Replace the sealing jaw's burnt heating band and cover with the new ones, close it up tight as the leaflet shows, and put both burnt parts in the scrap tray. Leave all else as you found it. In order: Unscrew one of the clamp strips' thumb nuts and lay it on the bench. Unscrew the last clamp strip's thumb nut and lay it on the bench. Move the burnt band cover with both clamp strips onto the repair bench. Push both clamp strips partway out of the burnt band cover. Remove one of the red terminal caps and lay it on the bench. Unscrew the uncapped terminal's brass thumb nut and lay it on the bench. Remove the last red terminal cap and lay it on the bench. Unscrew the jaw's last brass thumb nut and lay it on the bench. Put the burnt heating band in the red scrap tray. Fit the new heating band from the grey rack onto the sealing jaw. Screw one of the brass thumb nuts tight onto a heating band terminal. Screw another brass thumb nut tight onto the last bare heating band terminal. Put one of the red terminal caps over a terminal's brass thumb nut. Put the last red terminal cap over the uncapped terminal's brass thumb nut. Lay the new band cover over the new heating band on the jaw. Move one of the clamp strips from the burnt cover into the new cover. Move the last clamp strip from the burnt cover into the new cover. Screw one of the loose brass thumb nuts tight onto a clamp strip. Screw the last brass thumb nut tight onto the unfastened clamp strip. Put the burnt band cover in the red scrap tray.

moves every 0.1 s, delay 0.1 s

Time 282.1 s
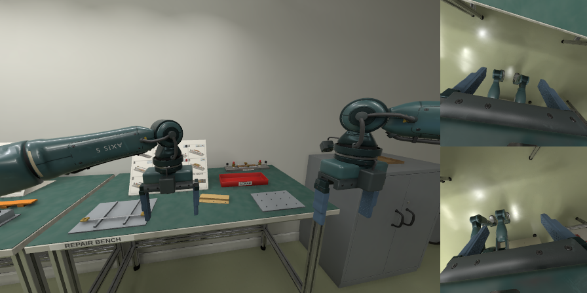C512 R566554320500600500598500519110e616508264 L468564334500600500598500518110e412521286 E489512

hold
R500498500 L500498500
R500491500e500491500 L500491500e500491500
R500483500e500482500 L500483500e500482500
R500477500e500478500 L500477500e500478500
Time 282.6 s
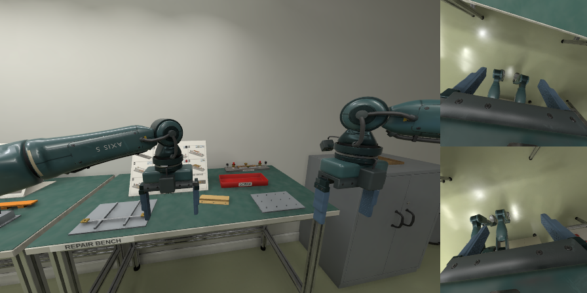C512 R566553320500600500598500519110e615509264 L469563334500600500598500518110e412522286 E489512

R500474500e499477500 L500474500e501477500
R500476500e499478500 L500476500e501477500
R500479500e500479500 L500479500e500479500
R500479500e500479500 L500479500e500480500
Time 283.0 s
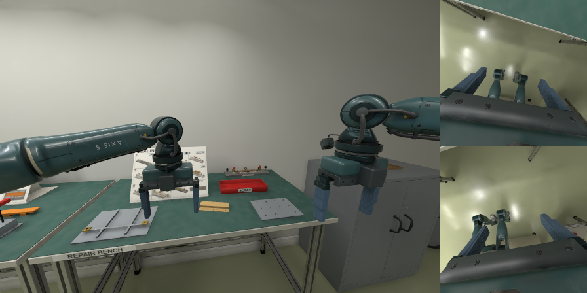C512 R566552320500600500598500519110e615508264 L469562334500600500598500518110e412522286 E489512

R500480500e500480500 L500480500e500480500
R500483500e501481500 L500484500e499481500
R500490500e502485500 L500490500e499485501
hold
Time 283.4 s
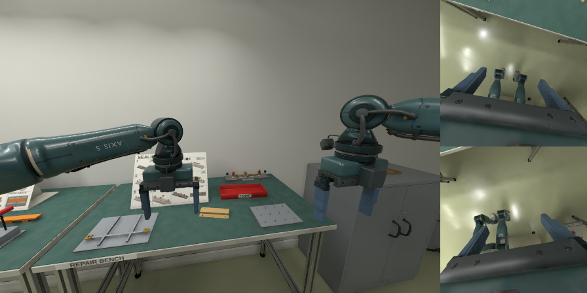C512 R566553320500600500598500519110e615508264 L469563334500600500598500518110e412522286 E489512

hold
hold
hold
hold
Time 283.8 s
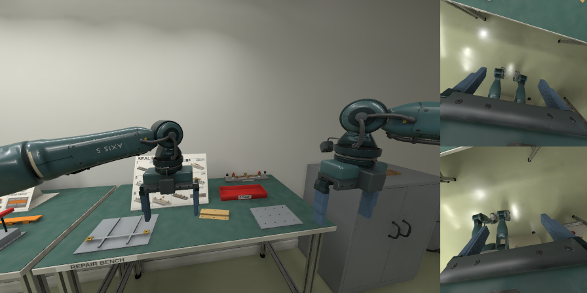C512 R566554320500600500598500519110e616508264 L468564334500600500598500518110e412521286 E489512

hold
R498500500500501501500
R495501500500504504500
R492501500499507508500
R489501500499510511500e503503496
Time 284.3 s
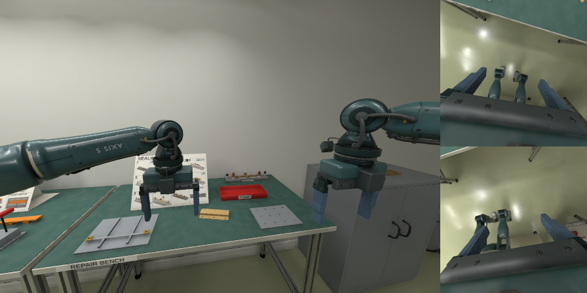C512 R565554320497600501599503516110e616508264 L469564334500600500598500518110e412521286 E489512

R485500500499513514500e503503494
R481498500497516517500e505505494
R478496502496519520500e506507495
R476493505494522523500e507509494
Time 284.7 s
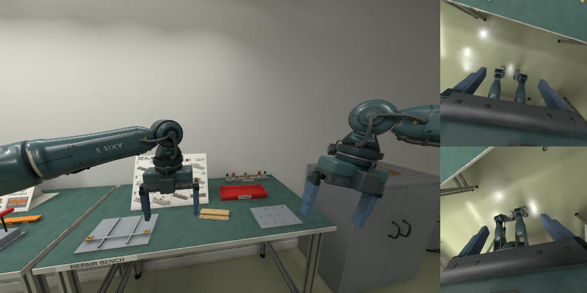C512 R558554320476597500597524496110e618510262 L468564334500600500598500518110e412521286 E489512

R474488506492525526500e508511494
R474483509489528529500e509513493
R475477513485530532500e509514493
R479471518481532535500e509515494
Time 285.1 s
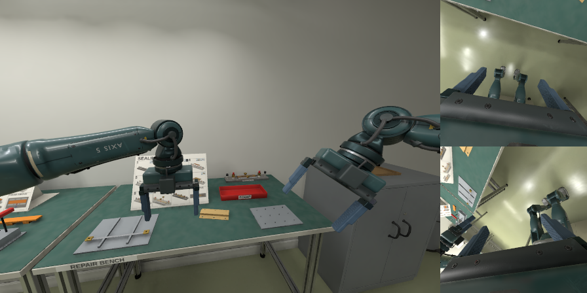C512 R547549322441581504572555457110e621514259 L469564334500600500598500518110e412521286 E489512

R485466523477533537500e509516494
R492463528473533540500e510519493
R501461533469533543500e509521495
R512462538464532545500e509521495
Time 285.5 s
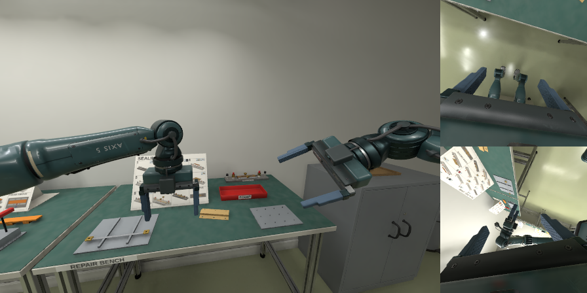C512 R540534332411541521505553416110e625521256 L468564334500600500598500518110e412521286 E489512

R523468543460530548500e508522497
R533477546457528551500
R542489548455527553500
R548505548453525555500
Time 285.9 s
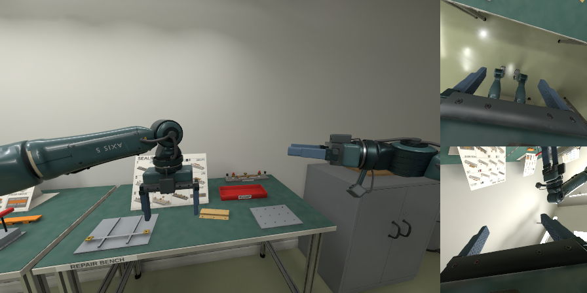C512 R549520351415497553449477417110e629530255 L468564334500600500598500518110e412521286 E489512

R550522546451523557500
R548540542450522558500
R543555535451521557500
R536566526452522555500
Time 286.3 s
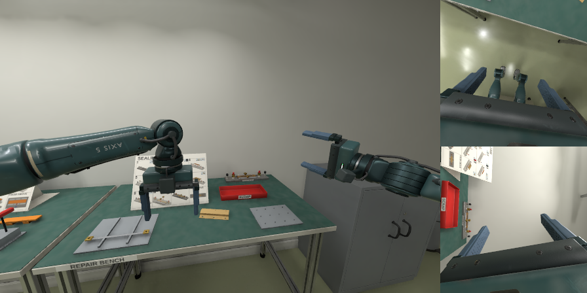C512 R571528371449490586489402482110e630540256 L468564334500600500598500518110e412521286 E489512

R529571517453523551500
R523572508456524545500
R518570499458524539500
R514562493461525533500e496513513 Le500500500
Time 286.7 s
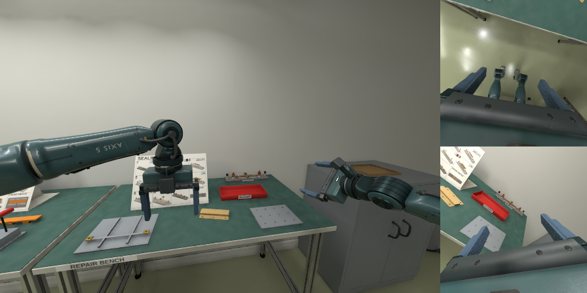C512 R584559380475528593566434537110e630550261 L468564334500600500598500518110e412521286 E489512

R513553489465525527500e496509514
R513544486467525522500e495509515
R513536484470524517500e495507515
R514526484473523512500e494504516
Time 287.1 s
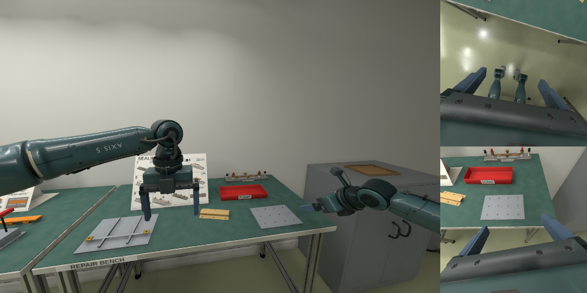C512 R590583375486567573596491527110e628555267 L469564334500600500598500518110e412521286 E489512

R513519483475521509500e494504515
R512514482477520507500e494501515
R510508482479519505500e494499514
R509503482481517503500e494497514
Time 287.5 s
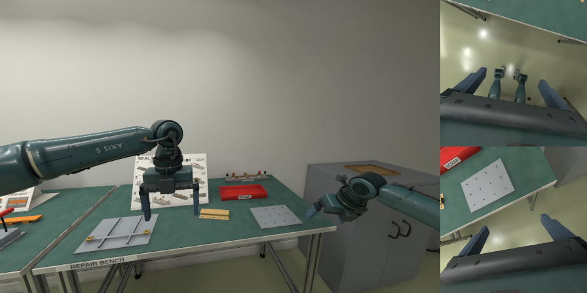C512 R596593368493589546599512493110e625556273 L468564334500600500598500518110e412521286 E489512

R507501482482515502500
R505499483484514501500
R504497484486513501500
R504495486488511500500e496494509
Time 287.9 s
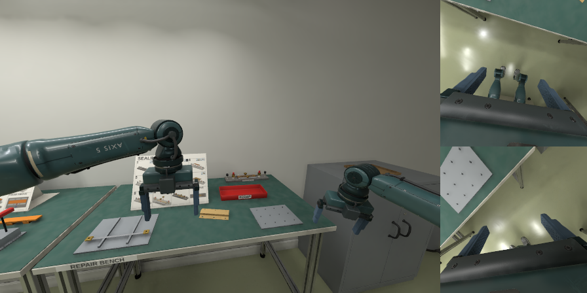C512 R599594360498598521593510466110e623555278 L468564334500600500598500518110e412521286 E489512

R503495488489509500500
R502495490491507500500
R502496492493505499500
R502496494496504499500
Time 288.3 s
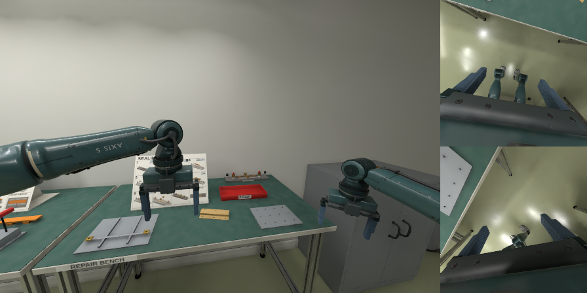C512 R600591354499600505587503451110e621554282 L468564334500600500598500518110e412521286 E489512

R501497496497503500500
R500499498
hold
hold
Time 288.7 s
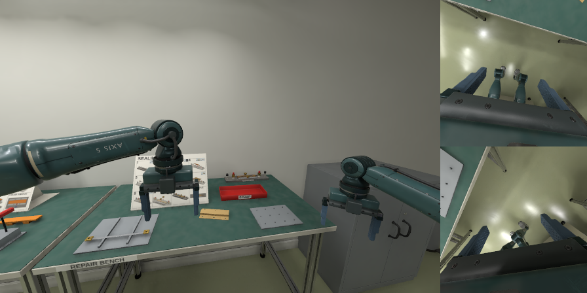C512 R601590353500600500585500447110e621554282 L469564334500600500598500518110e412521286 E489512

hold
B501499501
B503496504
B507493509
B511489513
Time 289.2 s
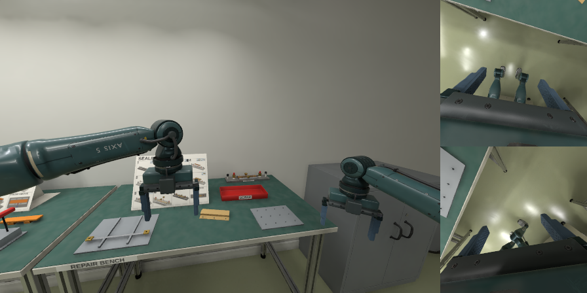C511 R601590353500600500585500448110e621554282 L469564334500600500598500518110e412521286 E489512

B514485517
B517482520
B520479524
B523476528
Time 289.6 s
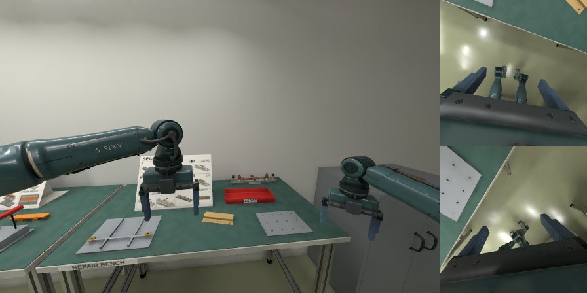C511 R601590353500600500585500448110e620554280 L468564334500600500598500518110e411521286 E489512

B526474531
B528471533
B530469535
B532468538
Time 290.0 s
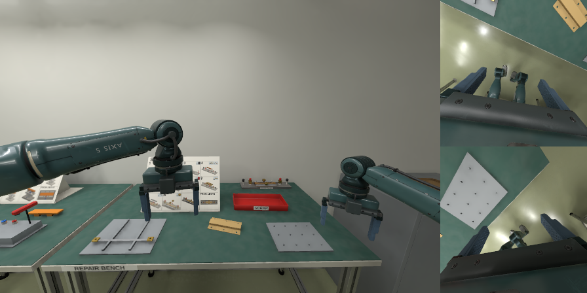C512 R601590353500600500585500448110e620554279 L469564334500600500598500518110e411521285 E489512

B534466540
B535465542
B535464542
B536464542
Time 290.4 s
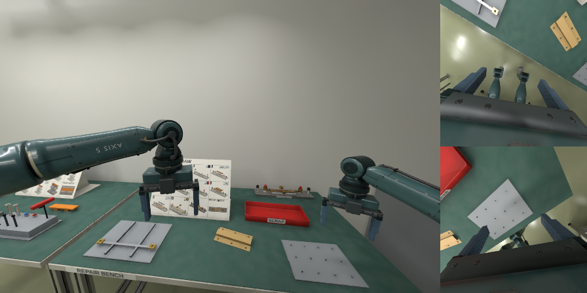C512 R601590353500600500585500448110e620554278 L468564334500600500598500518110e411521285 E489512

B536464542
B536465542
B535465542
B534465541
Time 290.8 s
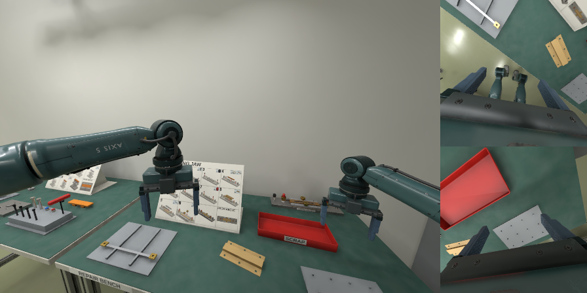C512 R601590353500600500585500448110e620554278 L468564334500600500598500518110e411521285 E489512

B532467539
B531469536
B529471534
B527473532
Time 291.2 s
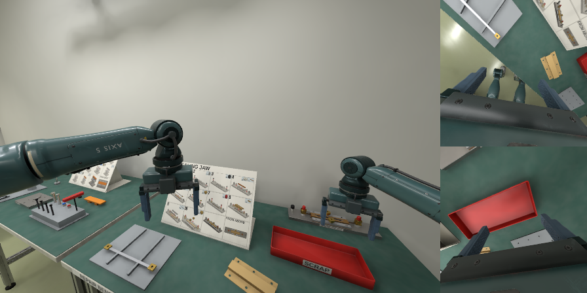C512 R601590353500600500585500448110e620554279 L468564334500600500598500518110e411521285 E489512

B524475529
B521478526
B518481522
B515484518
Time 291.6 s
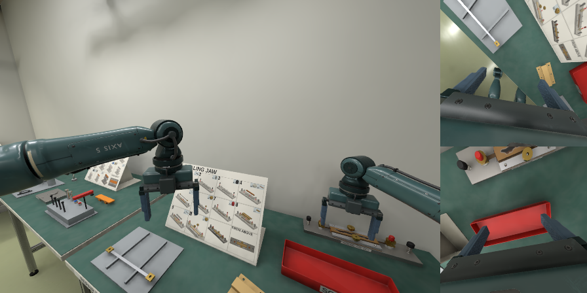C512 R601590353500600500585500448110e620554280 L468564334500600500598500518110e411521285 E489512

B512487515
B509491511
B505495506
hold
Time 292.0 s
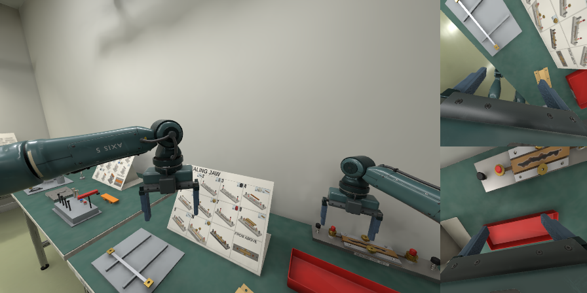C512 R601590353500600500585500448110e620554282 L468564334500600500598500518110e412521286 E489512

hold
hold
hold
hold
E490504
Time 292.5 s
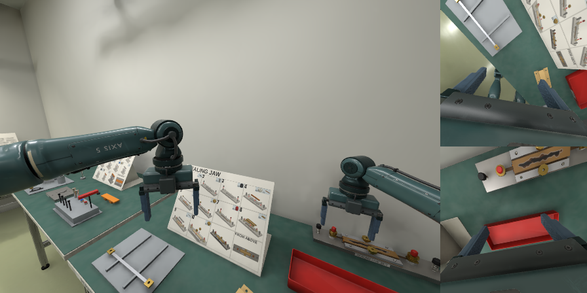C512 R601590353500600500585500448110e621554282 L468564334500600500598500518110e412521286 E489512

E465513
E431526
E401538
E385544
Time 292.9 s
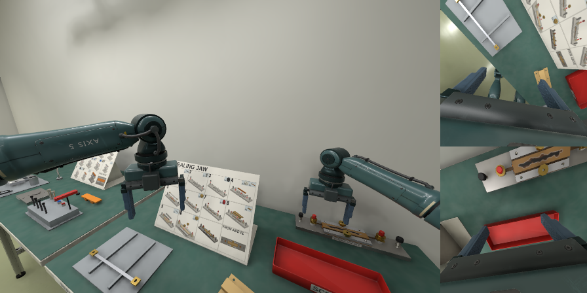C514 R584589365500600500591500459110e612553298 L455563329500600500595500530110e405520274 E482515

E387543
E407536
E441523
hold
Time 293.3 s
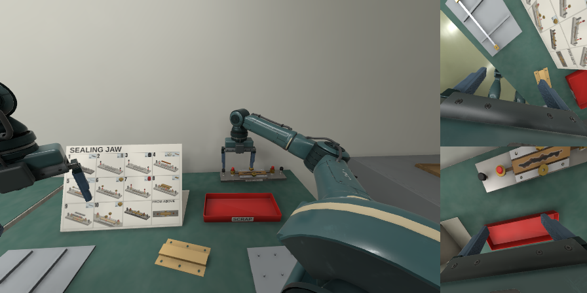C525 R510585389500600500600500506110e566548343 L412558298500600500570500571110e393516226 E455525

hold
hold
hold
hold
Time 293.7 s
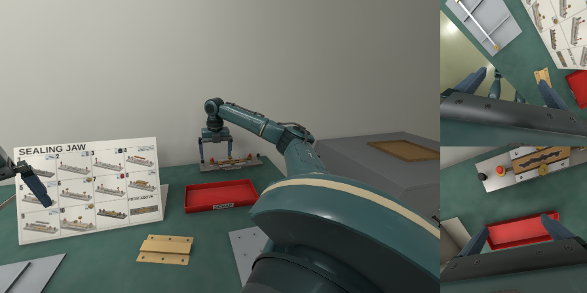C527 R493584389500600500599500516110e554547349 L405557289500600500563500578110e394515215 E449528

hold
R503493503500509500460
R509488509500520500460
R519490519500533500460
R529496529500544499460
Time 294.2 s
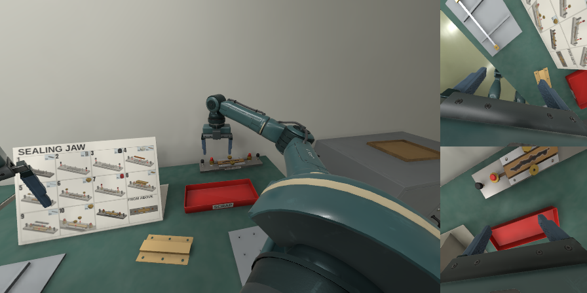C527 R496581392500600499600500495094e554547349 L405557289500600500563500578110e394515215 E449528

R534506534501551499460
R534517534501554500460
R530527529501553500463
R523533523501549499500
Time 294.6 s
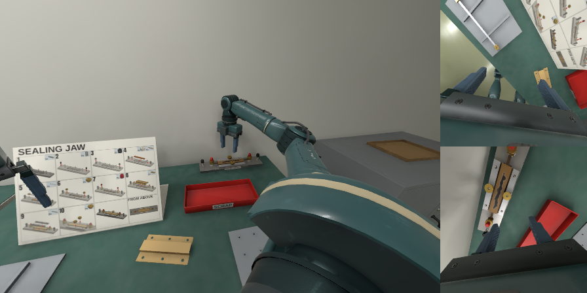C527 R510585406499600499566500425058e555547349 L405557289500600500563500578110e394515215 E449528

R514530514501538499500
R506522506501526499500e502502499
R502511501501513500500
R500503500
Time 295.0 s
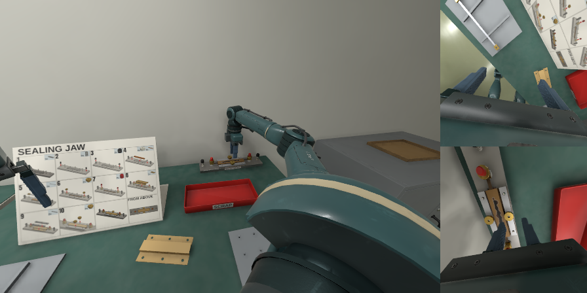C527 R515597412500600500521500402035e555549349 L405557289500600500563500578110e394515215 E449528

R500501500500500500500
hold
R499501500
R499508502
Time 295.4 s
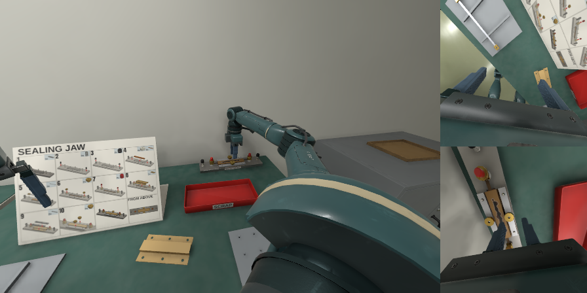C527 R515597412500600500520500402035e556549348 L405557289500600500563500578110e394515215 E449528

R498516506
R498522507
R498523506
R499519504
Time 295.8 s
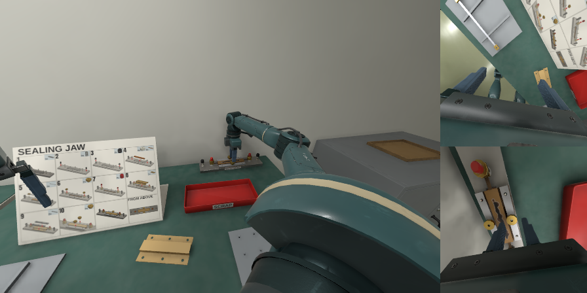C527 R515605414500600500520500402035e553551349 L405557289500600500563500578110e394515215 E449528

R499515501
R500509500
R500504500
R500501500
